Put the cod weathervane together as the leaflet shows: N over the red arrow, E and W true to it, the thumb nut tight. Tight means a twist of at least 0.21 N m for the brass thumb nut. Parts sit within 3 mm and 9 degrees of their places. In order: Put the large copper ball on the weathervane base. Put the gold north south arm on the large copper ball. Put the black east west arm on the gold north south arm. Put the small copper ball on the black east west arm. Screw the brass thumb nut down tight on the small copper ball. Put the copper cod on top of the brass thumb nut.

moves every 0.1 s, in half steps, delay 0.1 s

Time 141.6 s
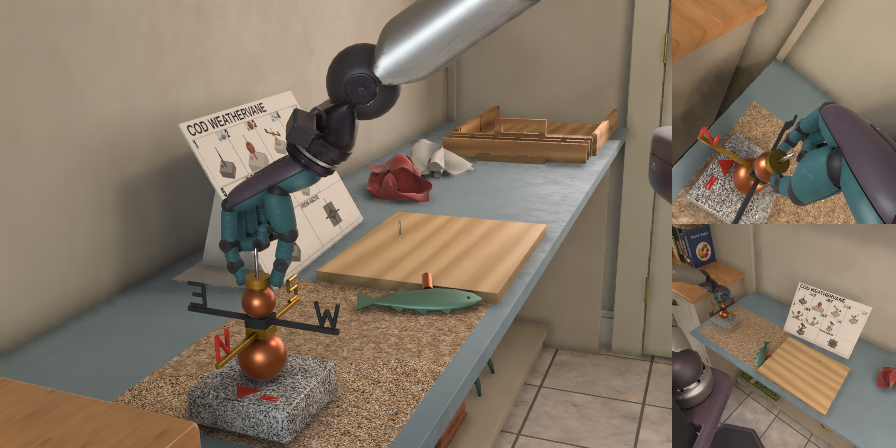C516 R476573458496600492406499534013t513528625i515569626m507544570r490540563l479540557e577472444

Rt493499500i507501500
Rt486503500i513497500
Rt484507500i515493500
Rt489509500i510492500
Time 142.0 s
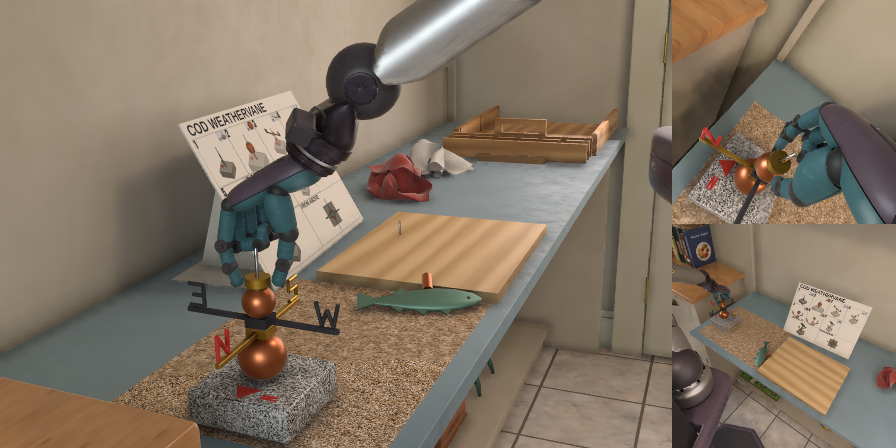C516 R475572458496600492406499534014t505528625i524569626m507544570r490540563l479540557e577472444

Rt500512499i501489498
Rt511516499i494485496
Rt514517498i491483494
Rt515511499i493487496
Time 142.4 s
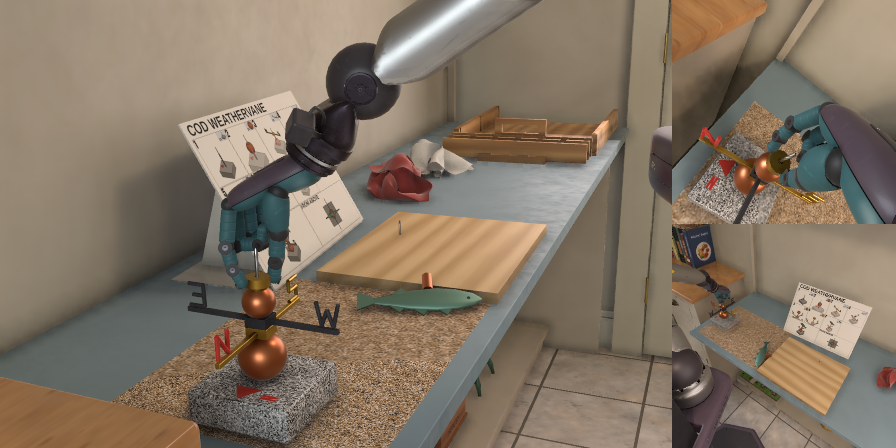C516 R475573458496600492406499534001t501536625i529561625m507544570r490540563l479540557e577473444

Rt515511499
Rt515512497i494487495
Rt516513496
Rt516514495i493486494
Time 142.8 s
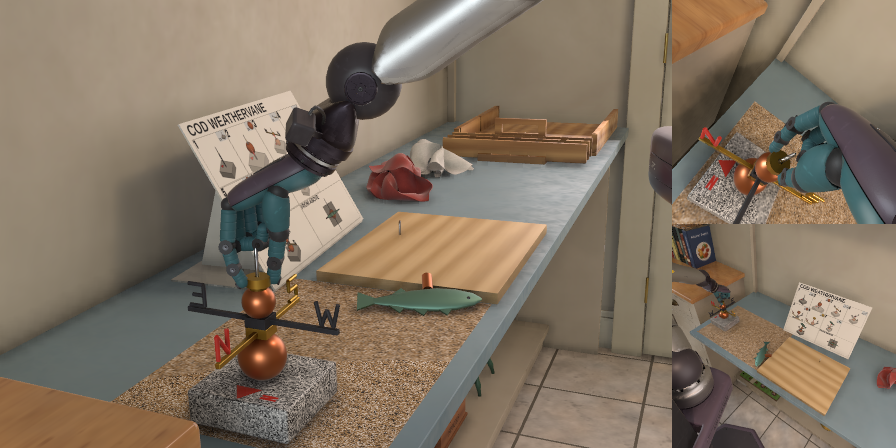C516 R475572458496600492406499534003t502535625i526562626m507544570r490540563l479540557e577472444

Rt517515495i494485494
Rt517516495i494485494
hold
Rt516518494
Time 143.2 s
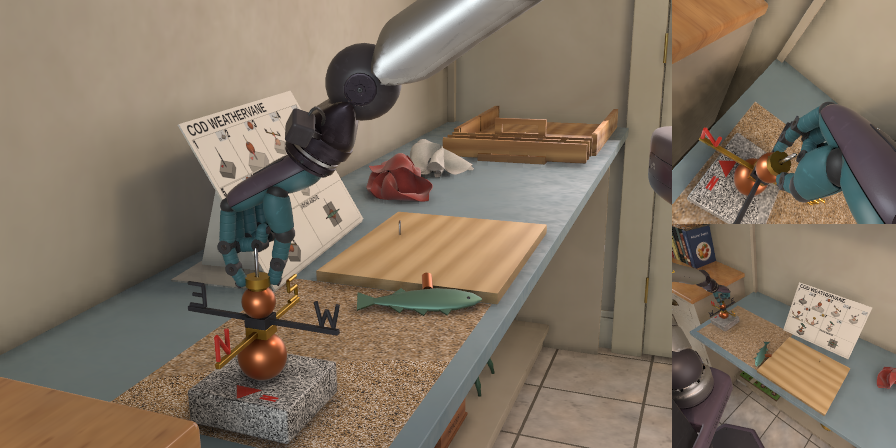C516 R475573458496600492406499534007t505533624i520565626m507544570r490540563l479540557e577472444

Rt511497500i496503500
Rt510494500i496506500
hold
Rt498498500i503503500
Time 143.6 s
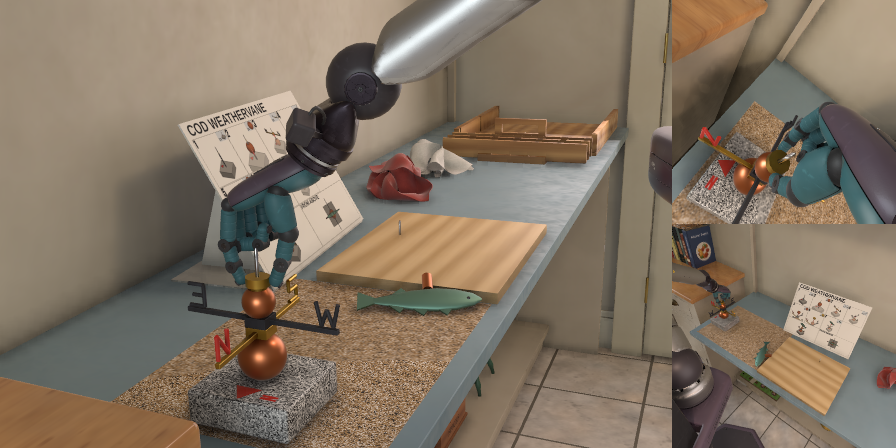C516 R476572458496600492406499534015t514528624i515569626m507544570r490540563l479540557e577472444

Rt489502500i511499500
Rt483506500i515494500
Rt486508500i514492500
Rt495510500i505490499
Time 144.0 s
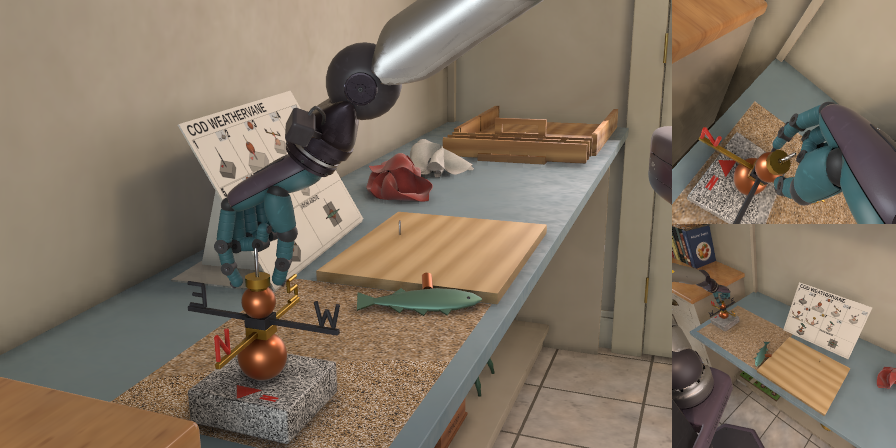C516 R475572458496600492406499534012t502529625i527568626m507544570r490540563l479540557e577472444

Rt507514499i496486497
Rt514518498i491483495
Rt516511499i493487496
Rt516511499
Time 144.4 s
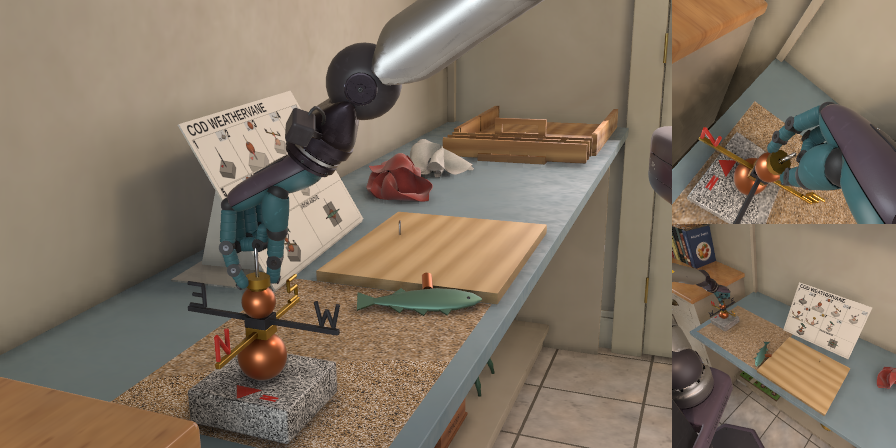C516 R475573458496600492406499534000t500538624i528560626m507544571r490540563l479540557e577473444

Rt516511498i494488495
Rt516512497i493487494
Rt517513496i492486494
Rt517513495i492486494
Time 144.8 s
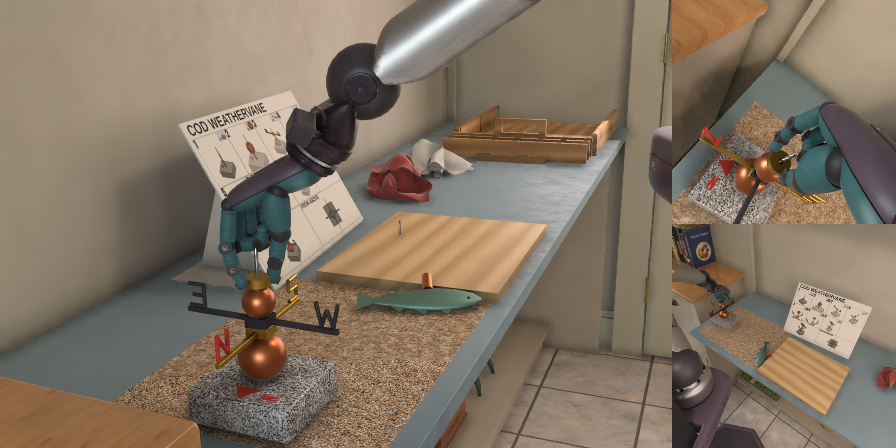C516 R475573458496600492406499534002t501536624i526562626m507544571r490540563l479540557e577472444

Rt518515495i493485494
hold
Rt517517495i497483495
Rt511497501i497502500
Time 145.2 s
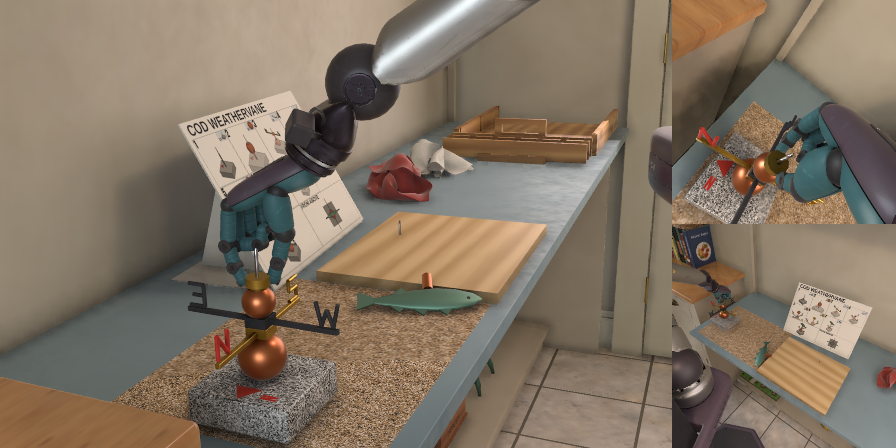C516 R475573459496600492406499534006t505533624i518565626m507544571r490540563l479540557e577472444

Rt511494501i497505500
Rt510493501i498506500
Rt503496500i501505500
Rt492500500i509501500
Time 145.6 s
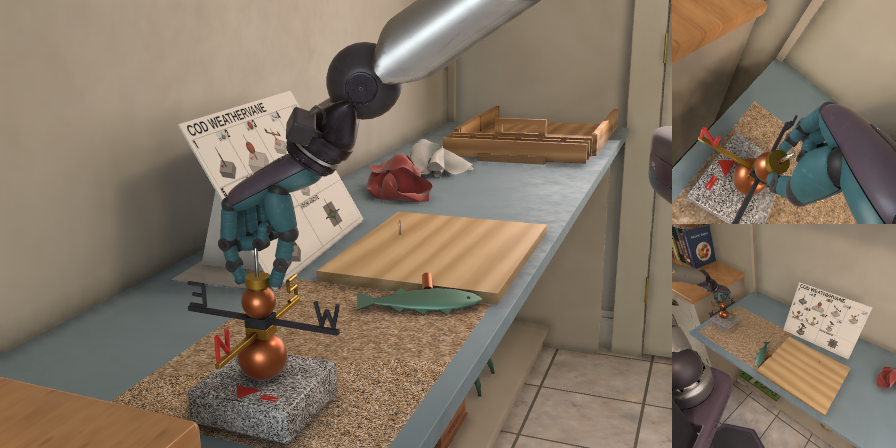C516 R476572458496600492406499534015t515527625i514570626m507544571r490540563l479540557e577472444

Rt485504500i514496500
Rt484508500i515492500
Rt491509499i508491499
Rt503513499i500488498
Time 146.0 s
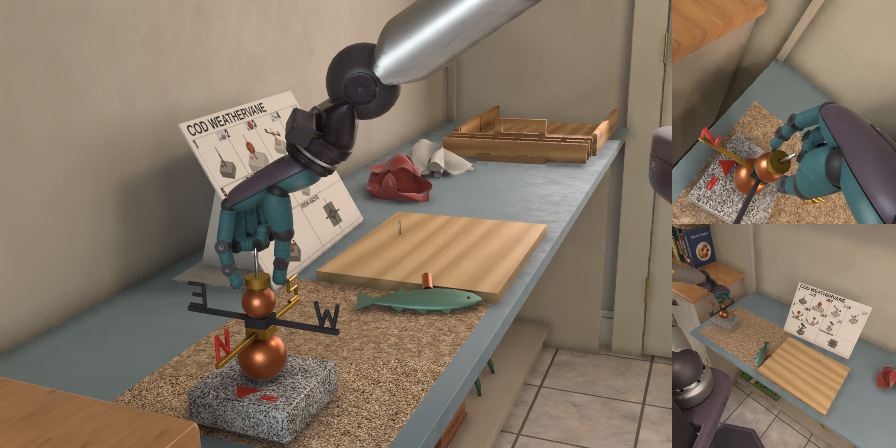C516 R475572458496600492406499534010t499531625i530566626m507544571r490540563l479540557e577473444

Rt512517499i493484496
Rt514517498i492483495
Rt515511499i493488496
Rt515511498
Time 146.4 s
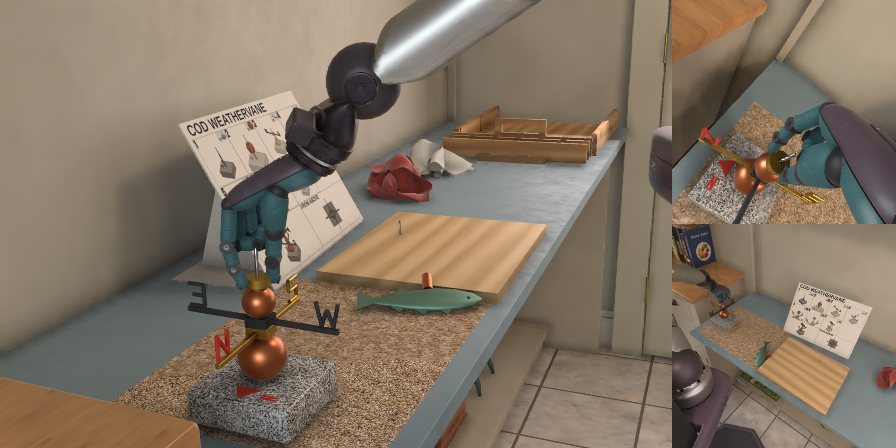C516 R475572458496600492406499534000t501537625i529560626m507544570r490540563l479540557e577472444

Rt516511498i493487495
Rt516512496i493487494
Rt517513496i493486494
Rt518514495i493486494
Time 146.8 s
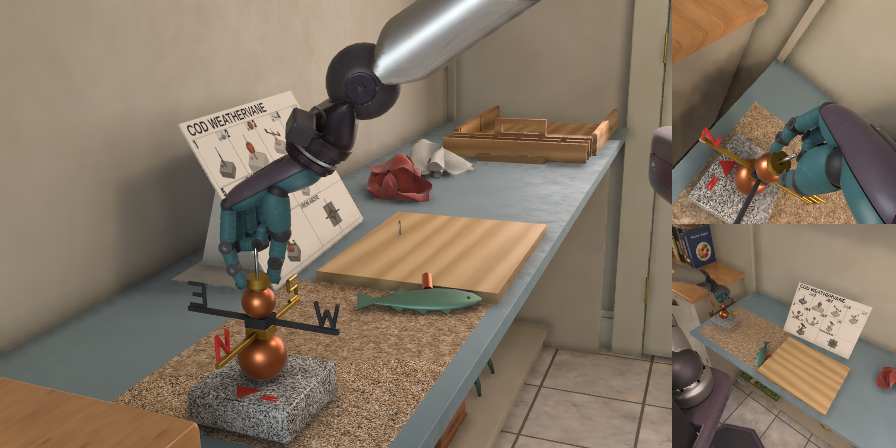C516 R475573458496600492406499534003t501536624i525562626m507544571r490540563l479540557e577472444

Rt518515495i494485494
Rt518517495
Ri498483495
Rt510512497i500488497
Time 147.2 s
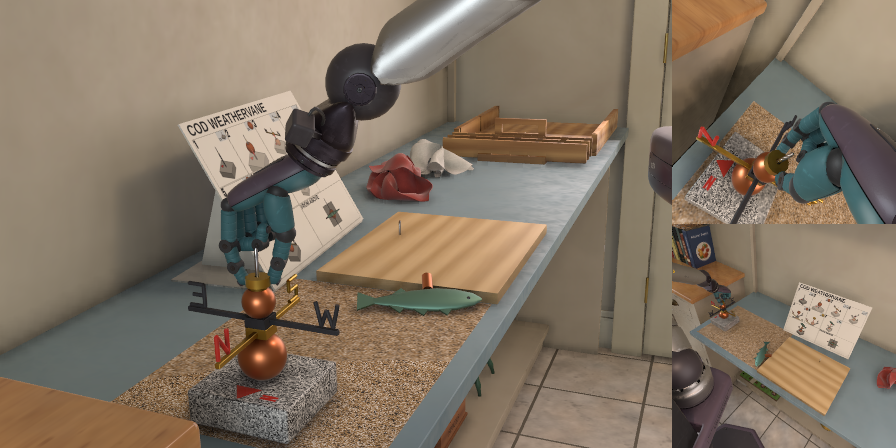C516 R475573459496600493406499534007t507533624i517565626m507544571r490540563l479540557e577472444

Rt509500499i499499499
Rt509493501i498506500
Rt509493501i498506500
hold
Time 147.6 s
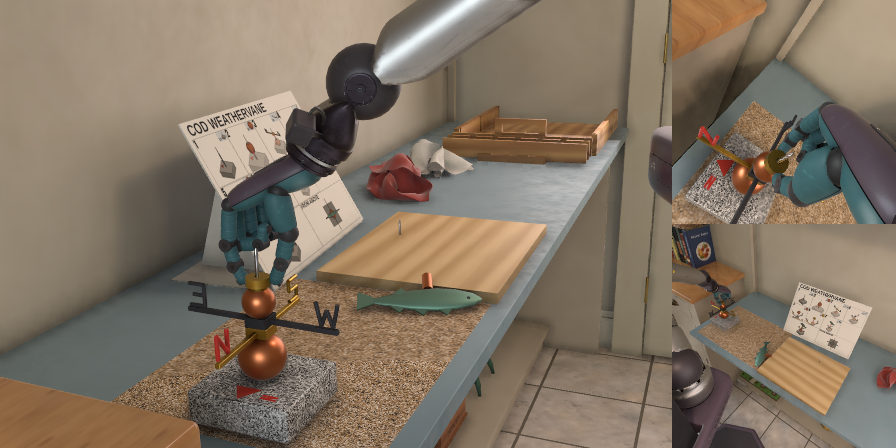C516 R476573458496600492406499534013t512528624i515568626m507544571r490540563l479540557e577472444

Rt501498500i500502500
Rt499499500
Rt500501500
Rt500499500i500499500m500500502r500500501
Rt500498500i500498500m499500502r500500502l500499502
Rm499500502l500499503
Rt500506500i500493500m499500502r500500502
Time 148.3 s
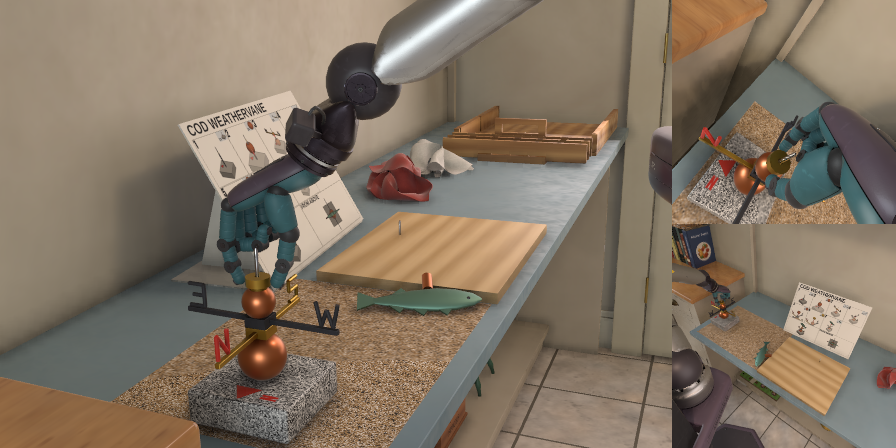C516 R475572458496600492406499534018t515525625i515571626m506544572r490540564l479539558e577473444

Rt500506500i500493500
Rt500506500i500493500
Rt500501499i500495499
Rt502515495i503482494m500500499r500500499l500500499
Rt503530488i506468486m500500497r500500497l501500497
Rt505541480i509458478
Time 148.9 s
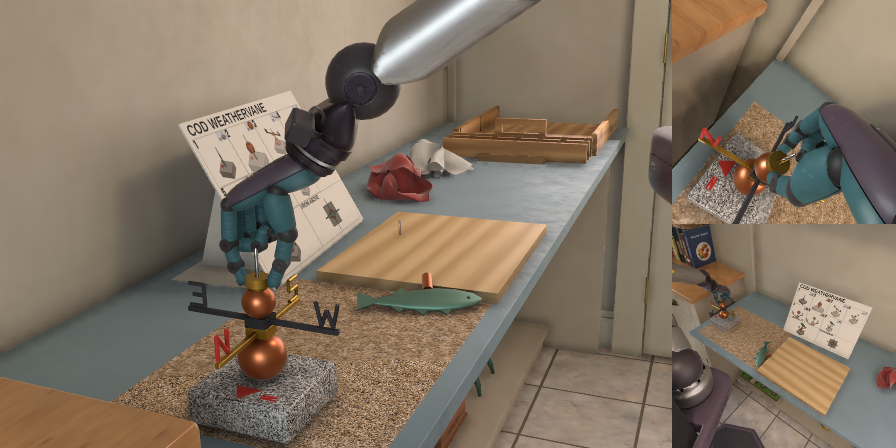C516 R475573458496600492406499534011t515529624i515566626m506544573r490540565l478539559e577473444

Rm500500497r500500497
Rm500500497r500500497l501501497
Rm500500497
Rm500500497r500500497
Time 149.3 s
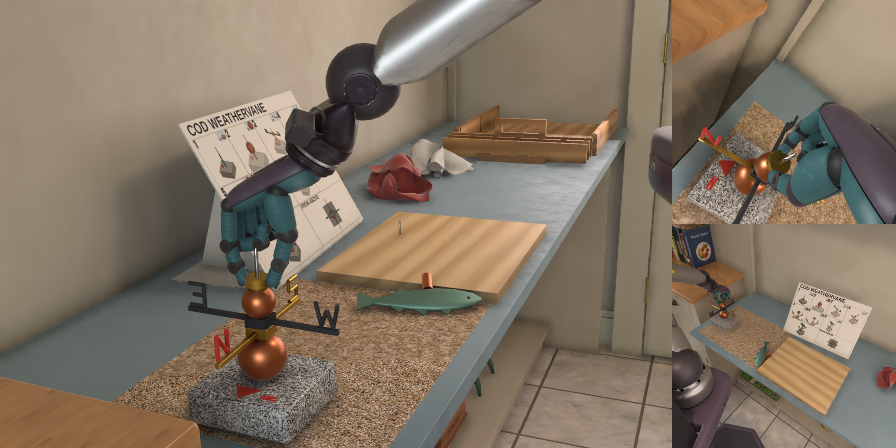C516 R475573458496600492406499534009t515531624i515565626m506544569r490540562l479539555e577473444

Rm500500497r500501497l500500498
hold
Rm500500497r500501497l500500498
hold
hold
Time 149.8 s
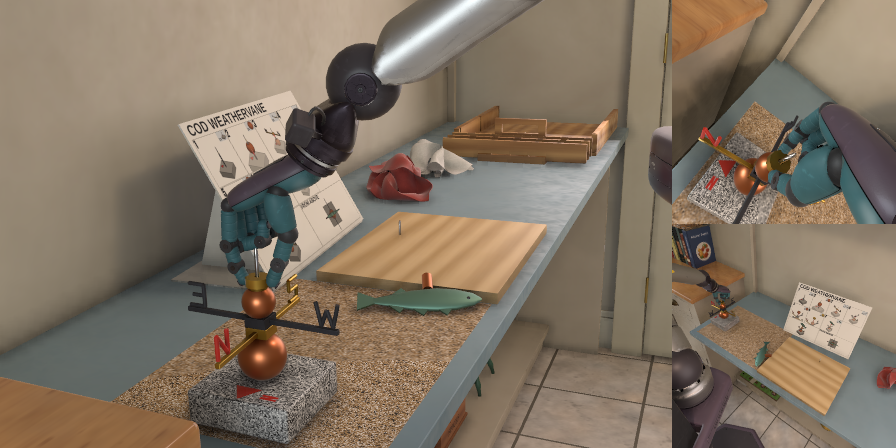C516 R475573458496600492406499534009t515531624i515565626m506544565r490541558l479540552e577472444

Rm500501498r500501499l500501499
hold
hold
Rr499501499l500501500
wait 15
R502498502500502500500
R502498502500506498500
R502498502500508498500
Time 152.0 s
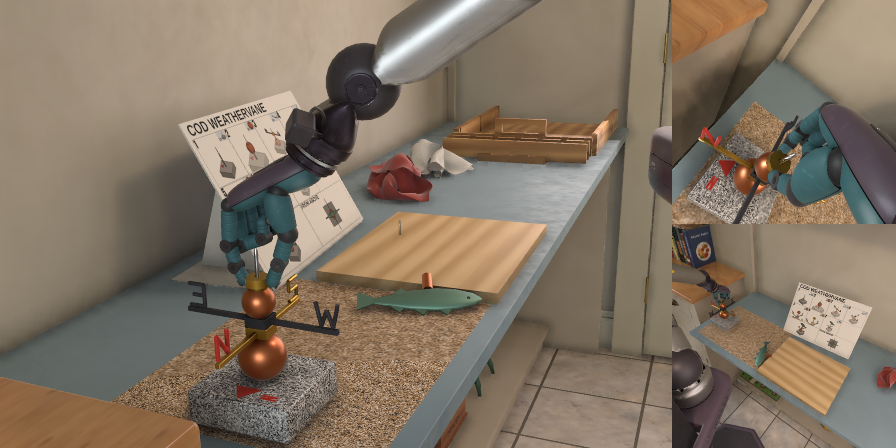C516 R475573458496600492406499534010t515531624i515565626m506545563r490543556l478542551e577473444

R502498502498510498500
R502498502498510500500
R502498502498512500500
R502498502500512500500
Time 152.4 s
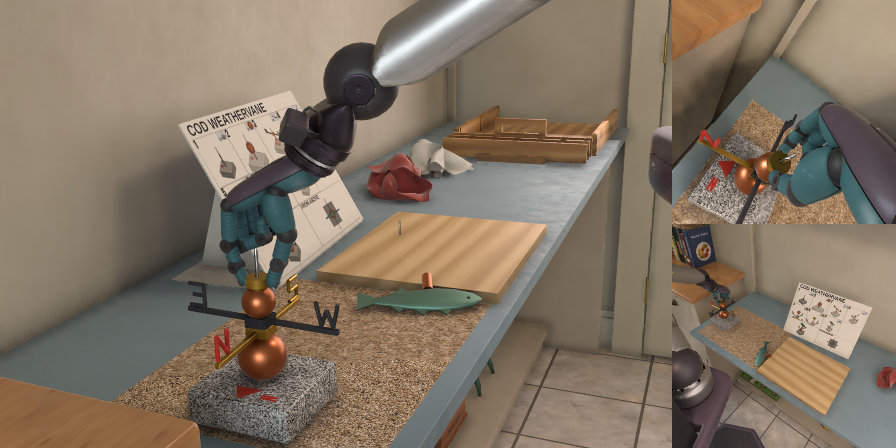C516 R475573458497600492408500539010t513531624i515565626m506545563r490543556l478542551e578475442

R502498502500512498500
R502498504500510498500
R502498504500510498500
R504498504500510500500
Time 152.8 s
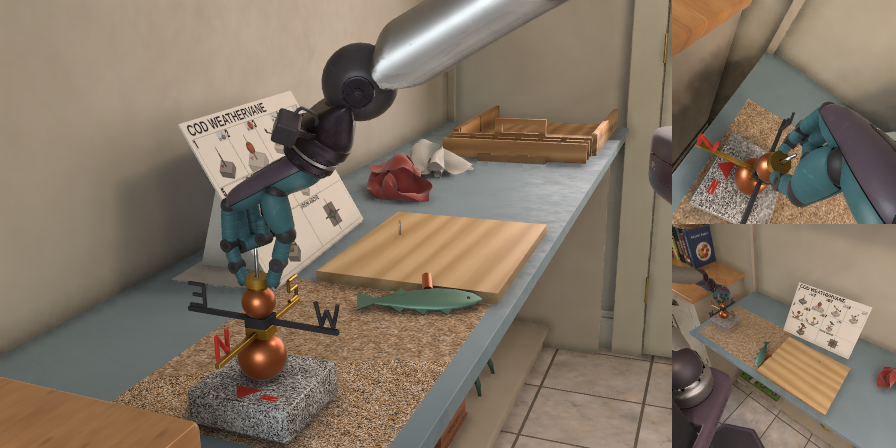C516 R475573458497600492410500544010t512531624i515565626m506545563r490543556l478542551e579477439

R504498504500512500500
R504498504500512498500t510539480i508460478
R502498504500512498500
R502498504500512498500
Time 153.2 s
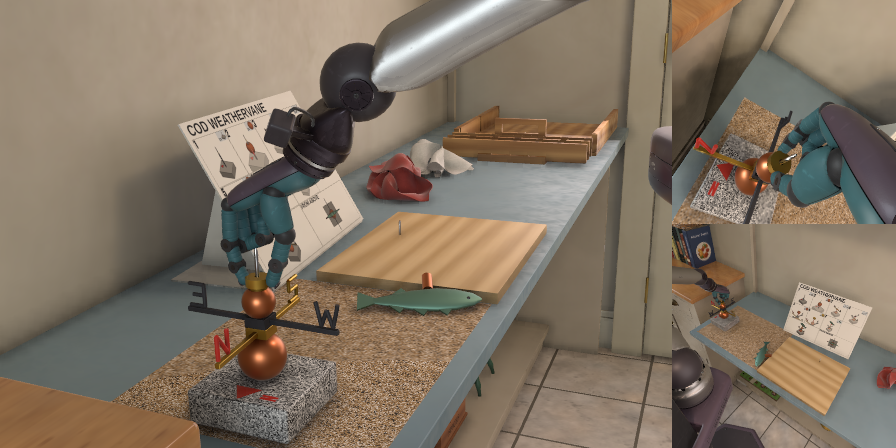C516 R475573458496600492413501549010t511531624i515565626m506545563r490543556l478542551e580480437

R504498504500510498500
R504498502500512500500
R504498502500512500500
R504498504500510500500t512539480i507460479
